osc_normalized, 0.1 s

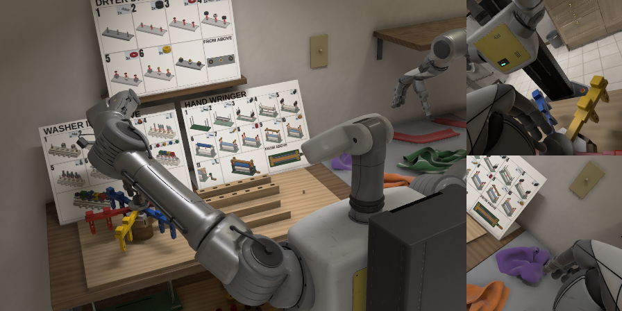R 460 -513 250, 0 0 -100, 100 0 0, 104, tips 9 -10 133, 25 112 135, 7 113 135, -11 113 131. L 632 300 142, 1 1 -100, 91 41 1, 42, tips 14 -22 134, 25 -79 135, 6 -80 135, -11 -80 131. Base. Camera -627 596 826, 82 -39 -42, -46 -89 -8

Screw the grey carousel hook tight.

[0.000, 0.000, 0.000, 0.000, 0.000, 0.000, -1.00, 0.000, 0.000, 0.000, 0.000, 0.000, 0.000, 0.000, 0.000, 0.000, 0.000, 0.000, 0.000, 0.000, 0.000, -0.003, 0.000, 0.006, 0.296, 0.20, 0.000, 0.000, 0.000, 0.000, 0.000, 0.000, 0.000, 0.000, 0.000, 0.000, 0.000, 0.000, 0.000, 0.000, 0.000]
